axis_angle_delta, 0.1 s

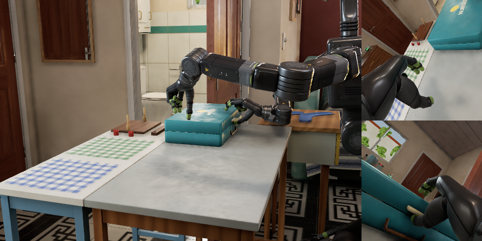R 479 -55 90, 86 -1 -51, 51 0 86, 57, tips 15 11 124, 24 83 125, 7 83 125, -10 41 65, -21 39 59. L 553 376 183, 8 -8 -99, -72 68 -11, 67, tips 15 -6 124, 23 -88 126, 6 -88 125, -10 -40 66, -21 -39 59. Base. Camera 92 1668 460, 33 -92 -22, -94 -34 -2

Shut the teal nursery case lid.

right position: 0.0 0.0 -0.2; rotation: 0.17 0.99 0.00 1.2; gripper: 5.7; thumb: 0.0 0.1 0.0; index: 0.0 0.0 0.0; middle: 0.0 0.1 0.0; ring: 0.0 0.0 0.0; little: 0.0 0.0 0.0
left position: 0.0 0.0 0.0; gripper: 6.7; thumb: 0.0 -0.1 0.0; index: 0.0 0.1 0.0; middle: 0.0 0.1 0.0; ring: 0.0 0.0 0.0; little: 0.1 0.0 0.0
base: 0.0 0.0 0.0
